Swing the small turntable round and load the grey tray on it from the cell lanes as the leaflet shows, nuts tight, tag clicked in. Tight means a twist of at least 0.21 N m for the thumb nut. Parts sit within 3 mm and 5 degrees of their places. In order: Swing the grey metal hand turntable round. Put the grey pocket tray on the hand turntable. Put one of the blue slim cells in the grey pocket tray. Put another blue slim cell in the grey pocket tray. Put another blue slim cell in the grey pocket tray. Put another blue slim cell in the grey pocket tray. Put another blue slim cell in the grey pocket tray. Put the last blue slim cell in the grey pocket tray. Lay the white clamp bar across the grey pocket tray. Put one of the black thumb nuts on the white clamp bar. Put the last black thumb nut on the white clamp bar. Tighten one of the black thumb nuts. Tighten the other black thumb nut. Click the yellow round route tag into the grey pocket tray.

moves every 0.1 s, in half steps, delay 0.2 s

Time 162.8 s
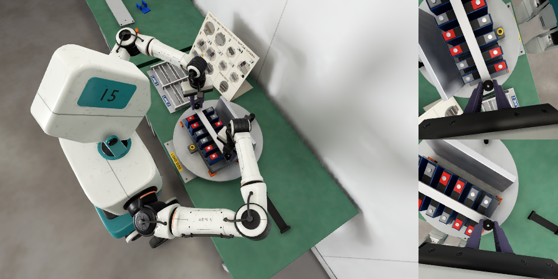C564 R538732341500600500562500422029e540656266 L502732404500600499400500491028e434669437

R500498500498610499500 L498498503501610498500
R500498500498610499500e489476505 L498498503500612500500e502504501
R500498500498610499500 L499498502500612500500
R500498500498610499500 L499498502502612501500
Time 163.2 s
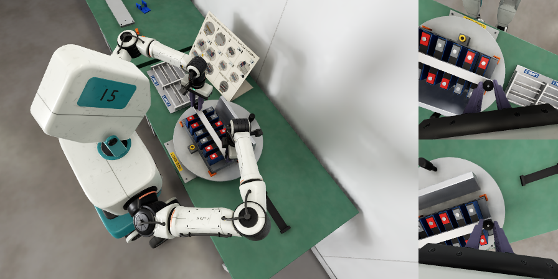C564 R538732341500600500485500401029e538652267 L502732405501600500425501566029e434672437

R500498500500604500500e485476507 L499498502502606501500
R499498502500566500500 L499500502500566500500
R500498503500524500500 L500500500500526500500
hold
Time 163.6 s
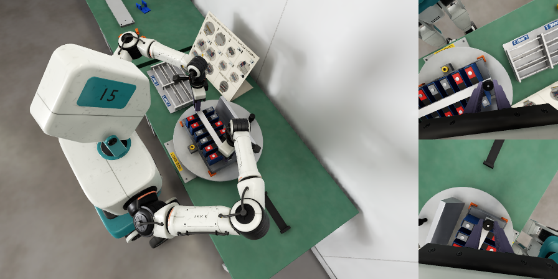C564 R537732341500600500421500438029e536647268 L502732405500600500492500600029e434674437

hold
R500498503500524500500 L500500500501524498500
R500498503500542500500 L500500500501544498500
R500498503500530500500 L500500500500534500500
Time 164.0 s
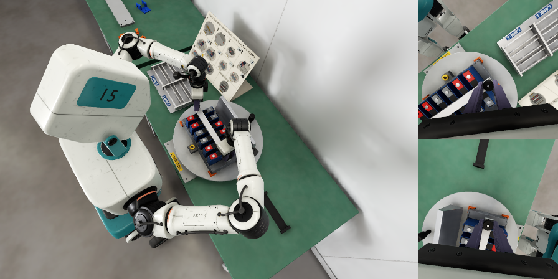C564 R537732341500600499417500444028e536647268 L502732405500600500499500600029e435674437

R502498501500514500500 L500500500
hold
hold
R502498501501502498515 L500500500500502500513
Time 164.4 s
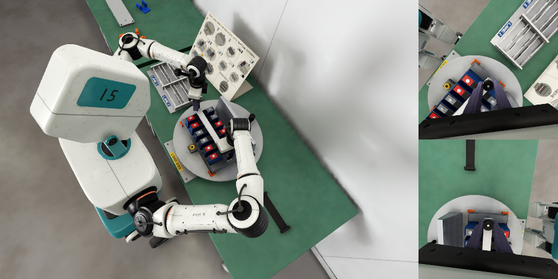C564 R537732341500600499409499459027e535646269 L502732405500600500518500598029e435674437

hold
hold
hold
R500500500500502500500
hold
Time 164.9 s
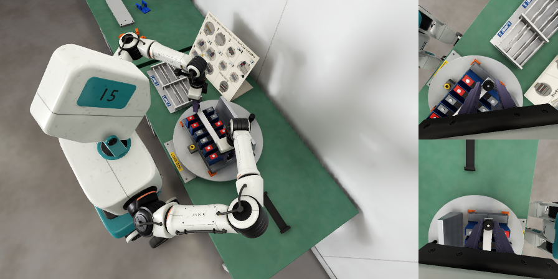C564 R538732341500600500409500460042e535646268 L502732405500600500518500598042e435674437

hold
hold
R498500499500468500500 L500500500500458500500
R498500499500436500500 L500500500500414500500e496488499
R500500500500424500500 L500500500500400500500
